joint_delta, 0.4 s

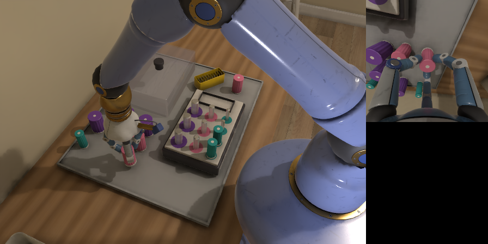R joints -19 44 -10 102 13 35 -77, 523 96 86, 0 0 -100, 20 98 0, 27, tips 0 -20 146, 19 11 146, -20 11 146. Torso joints 567. Base. Camera 144 424 780, 34 -54 -77, -85 -52 -1

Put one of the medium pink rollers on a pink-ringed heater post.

R497476496501493523505485t500520489i476486484m525486485 B500500500
